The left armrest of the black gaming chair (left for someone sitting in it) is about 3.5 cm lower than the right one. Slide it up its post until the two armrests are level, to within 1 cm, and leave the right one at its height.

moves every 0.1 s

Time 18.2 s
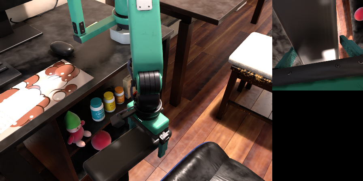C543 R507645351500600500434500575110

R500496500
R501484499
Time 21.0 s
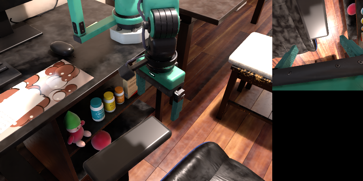C543 R513612356500600500434500575110

hold
hold
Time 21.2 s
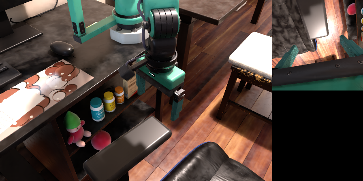C543 R513612356500600500434500575110

hold
hold
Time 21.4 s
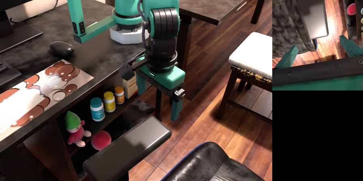C543 R513612356500600500434500575110

hold
hold
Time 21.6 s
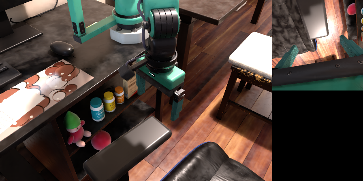C543 R513612356500600500434500575110

hold
hold
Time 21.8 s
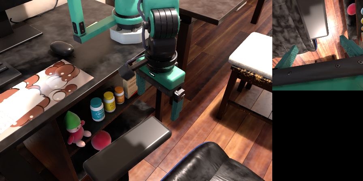C543 R513612356500600500434500575110

hold
hold
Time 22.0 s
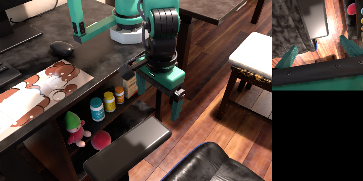C543 R513612356500600500434500575110

hold
hold
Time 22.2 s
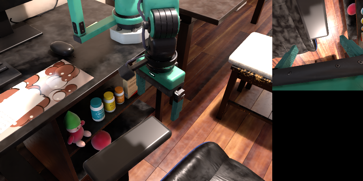C543 R513612356500600500434500575110

hold
hold
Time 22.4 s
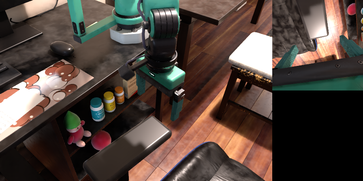C543 R513612356500600500434500575110

hold
hold
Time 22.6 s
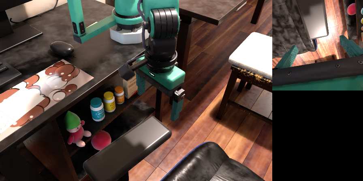C543 R513612356500600500434500575110

hold
hold
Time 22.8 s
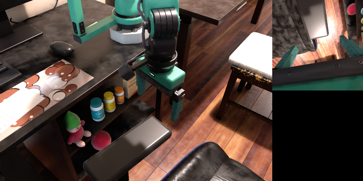C543 R513612356500600500434500575110

done
